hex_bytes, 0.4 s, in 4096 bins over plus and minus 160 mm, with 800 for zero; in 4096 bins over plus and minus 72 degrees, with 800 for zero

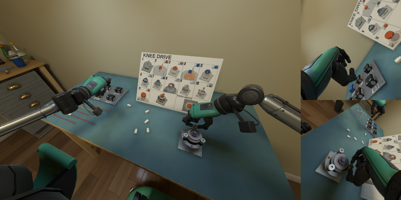R 170 385 238, 1 100 -1, -93 1 37, 8, tips 15 29 107, 18 61 107, 7 44 66, -10 41 59, -22 40 54. L -254 312 449, -8 70 71, -52 58 -63, 9, tips 18 -30 107, 18 -64 108, 6 -44 74, -10 -40 66, -22 -39 59. Base. Head 22 36. Camera 453, -3 68 74, 100 5 0

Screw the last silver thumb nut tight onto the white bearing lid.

80F8157FD7F57FF31EEB081D8037F57F480E8117F38008658017F28597F67FB854800800800800800800E8C800800800800800800800800800800800800800800800800800800800800
